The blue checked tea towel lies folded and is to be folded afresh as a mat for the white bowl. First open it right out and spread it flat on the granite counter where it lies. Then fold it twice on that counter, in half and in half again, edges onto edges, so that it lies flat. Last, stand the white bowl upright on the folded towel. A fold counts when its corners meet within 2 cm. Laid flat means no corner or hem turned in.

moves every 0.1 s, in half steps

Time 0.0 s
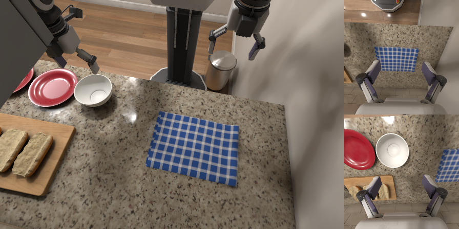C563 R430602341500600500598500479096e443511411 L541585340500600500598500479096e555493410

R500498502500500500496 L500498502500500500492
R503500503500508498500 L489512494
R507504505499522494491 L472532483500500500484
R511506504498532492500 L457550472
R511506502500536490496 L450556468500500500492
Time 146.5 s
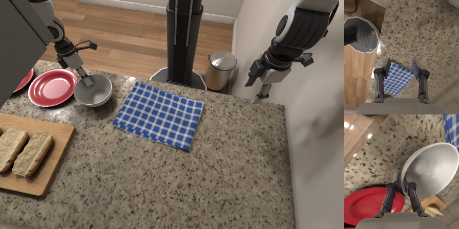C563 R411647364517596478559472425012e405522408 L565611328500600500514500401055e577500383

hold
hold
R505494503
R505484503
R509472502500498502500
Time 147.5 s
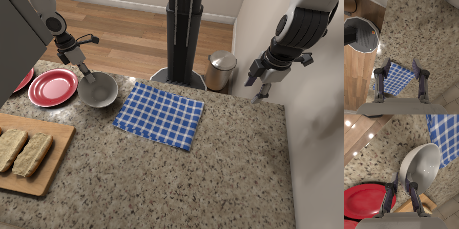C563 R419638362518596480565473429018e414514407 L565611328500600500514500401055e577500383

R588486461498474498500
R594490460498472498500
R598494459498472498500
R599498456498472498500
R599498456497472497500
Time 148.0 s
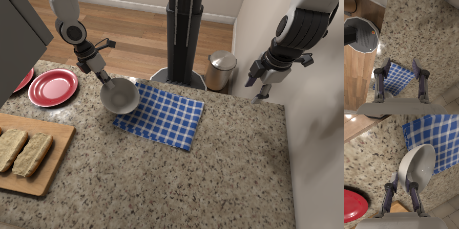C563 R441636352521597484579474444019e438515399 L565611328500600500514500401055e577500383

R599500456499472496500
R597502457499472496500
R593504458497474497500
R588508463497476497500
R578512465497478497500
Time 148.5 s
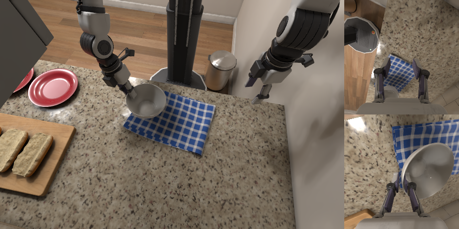C563 R463638341524597490589474462012e458522395 L566611328500600500514500401055e577500383

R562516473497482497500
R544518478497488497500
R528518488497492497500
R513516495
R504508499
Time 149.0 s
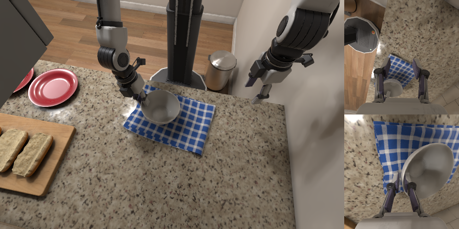C563 R474643337525596492592473472012e464530392 L565611328500600500514500401055e577500383

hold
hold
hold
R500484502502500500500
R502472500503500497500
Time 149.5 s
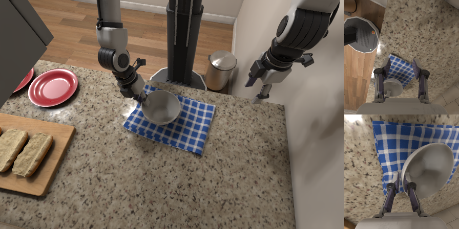C563 R474642336526596493592473471012e464530392 L565611328500600500514500401055e577500383

R510462498505500497500
R520466496507500494500
R533476493507500494500
R541490491507500494500
R537506492505500495500
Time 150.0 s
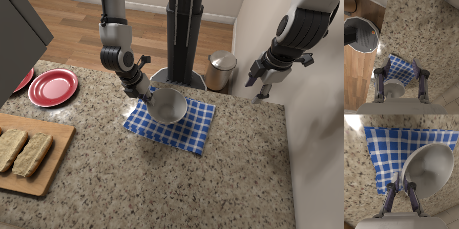C563 R481637334528596499591473470012e467530393 L565611328500600500514500401055e577500383

R527516494505500495500
R516522497
R506520501
R501518504
R499512504
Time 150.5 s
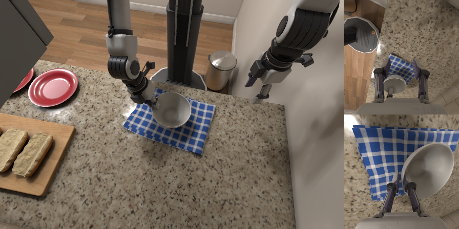C563 R484643333529596501591472469012e467536391 L565611328500600500514500401055e577500383

R498508502
R498502502499500496500
hold
hold
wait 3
R497496503
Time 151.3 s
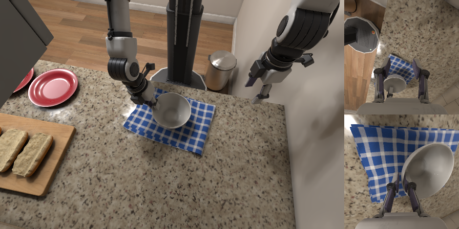C563 R484644333530595500591471469012e467537391 L566611328500600500514500401055e577500383

R495494503
hold
hold
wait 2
R499498504
R499500504
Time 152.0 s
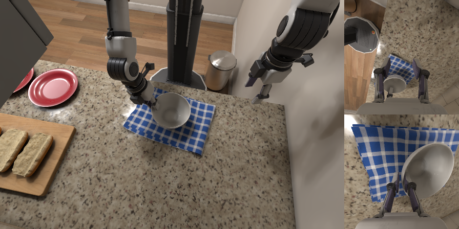C563 R484644333530595500591471469012e466537391 L566611328500600500514500401055e577500383

R499502504
R498502502
R499496504
hold
hold
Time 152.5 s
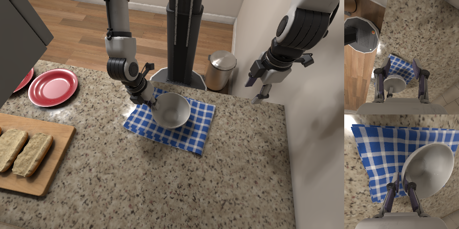C563 R484644333531595500591471469012e466537391 L565611328500600500514500401055e577500383

R498496502
hold
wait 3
R498498502
R498502502498500500530
hold
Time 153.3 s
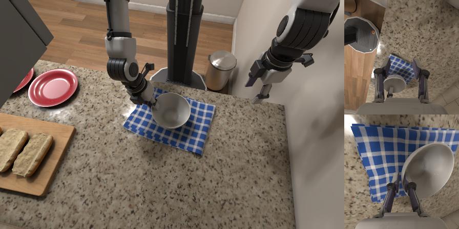C563 R484644333530595500591471469015e466537391 L566611328500600500514500401055e577500383

R499500504500500500500
hold
R499496504
R495488503
R491474504
